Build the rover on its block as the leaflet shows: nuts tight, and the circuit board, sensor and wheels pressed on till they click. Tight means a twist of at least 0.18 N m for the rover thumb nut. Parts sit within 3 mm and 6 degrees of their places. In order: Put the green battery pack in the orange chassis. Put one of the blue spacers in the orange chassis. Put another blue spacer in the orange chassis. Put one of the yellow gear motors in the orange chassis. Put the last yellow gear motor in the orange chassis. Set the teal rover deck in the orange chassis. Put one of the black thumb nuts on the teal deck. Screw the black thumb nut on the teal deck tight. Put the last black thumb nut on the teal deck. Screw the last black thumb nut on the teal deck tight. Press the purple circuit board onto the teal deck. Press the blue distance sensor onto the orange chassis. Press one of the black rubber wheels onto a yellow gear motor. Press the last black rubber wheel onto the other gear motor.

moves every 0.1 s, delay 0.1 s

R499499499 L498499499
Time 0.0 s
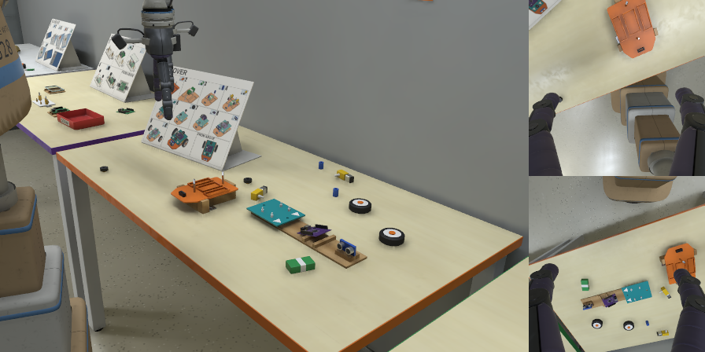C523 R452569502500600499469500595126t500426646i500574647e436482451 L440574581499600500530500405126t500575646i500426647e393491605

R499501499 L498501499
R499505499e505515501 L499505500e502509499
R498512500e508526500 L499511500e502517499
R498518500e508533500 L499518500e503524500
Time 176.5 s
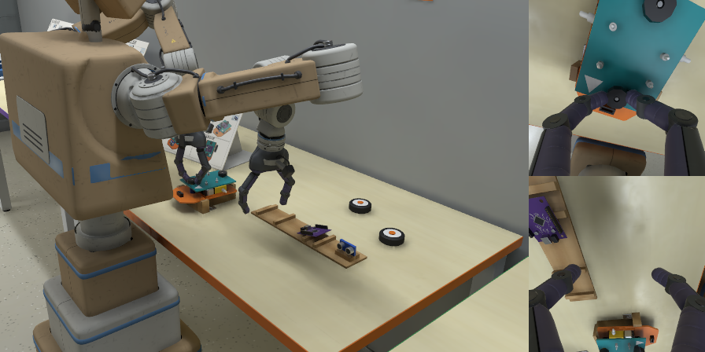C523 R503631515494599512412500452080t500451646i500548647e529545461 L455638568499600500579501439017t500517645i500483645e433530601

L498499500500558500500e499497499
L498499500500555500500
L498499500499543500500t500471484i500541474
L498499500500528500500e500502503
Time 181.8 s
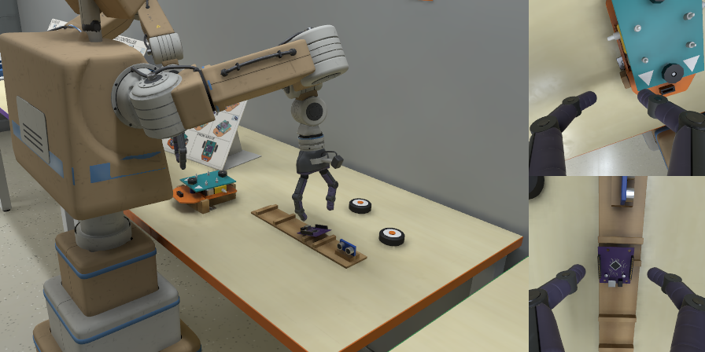C523 R534638521512598485422500438069t500456646i500543647e526542485 L445631586504600496538495408046t500532646i500469646e418526620

L489498517497458501500t500503500i500497500
L488499517497458501500
L489499516496457501500t500502500i500497500
L489499516496457502500e481503514
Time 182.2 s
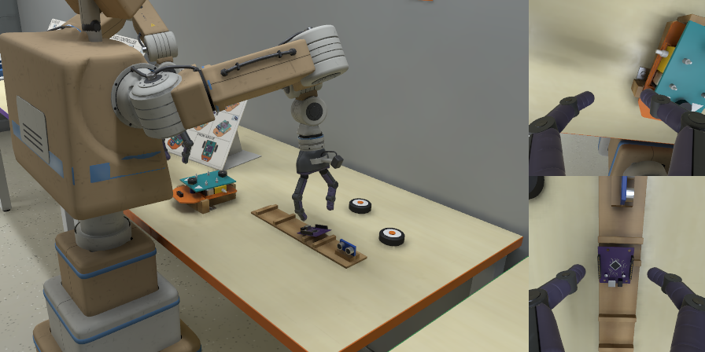C523 R534638521512598485422500438069t500456646i500543647e526542485 L440631593506600494585492448052t500535646i500466646e410527628

L489498516496458502500t500501500e480501512
L488498516496459502500
L488498516496459502500e477510516
L489499517496459502500e476513517
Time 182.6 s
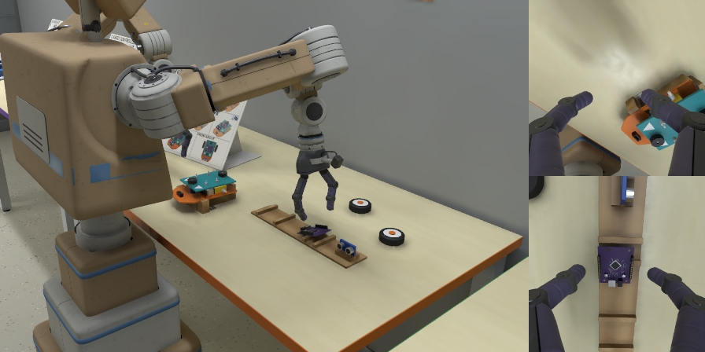C523 R534638521512598485422500438069t500456646i500543647e526542485 L436631599508599492599493508054t500536646i500465646e400528634

L490499516496460502500e478512514
L490499514496463502500e480508510
L491499511497470502500
L494499508497478502500
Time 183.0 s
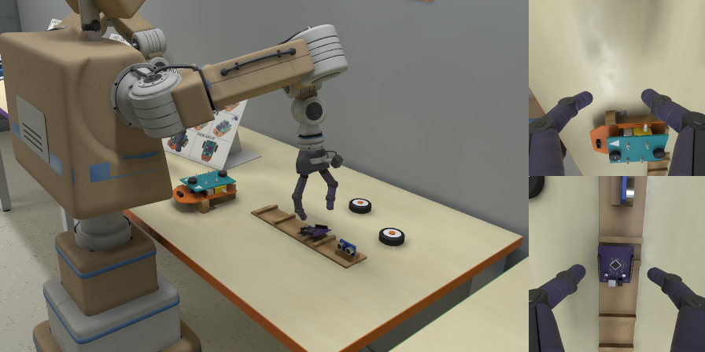C523 R534638521512598485422500438069t500456646i500543647e526542485 L432631605510599490580498560054t500536646i500465646e390533640

L496498505498485501500
L497499502500492501500e497505503
hold
L500499499500500500500
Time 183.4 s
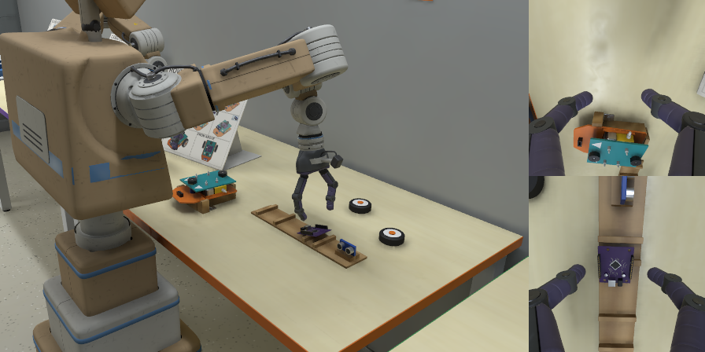C523 R534638521512598485422500438069t500456646i500543647e526542485 L430631608510599490566500575054t500536646i500465646e386535642

L500498499
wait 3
R500499499
R500499498
L500499498
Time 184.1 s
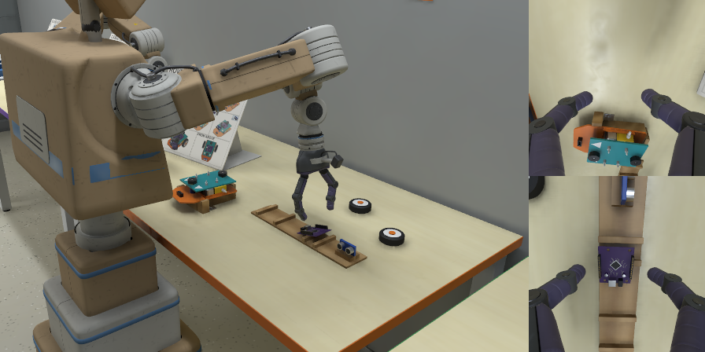C523 R534638521512598485422500438069t500456646i500543647e526542485 L431631608510599490567500575054t500536646i500465646e385535642

hold
hold
L499498499
R500504499
R501513498500499500500
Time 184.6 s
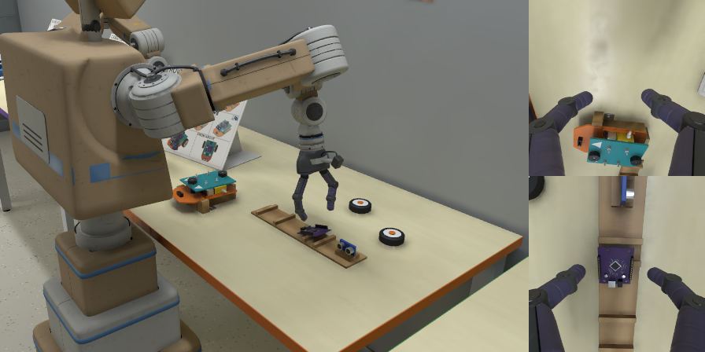C523 R534638521512598485422500438069t500456646i500543647e526542485 L431631607510599490567500575054t500536646i500465646e386535642

R502518498
R502517498
R501514497
R500513496
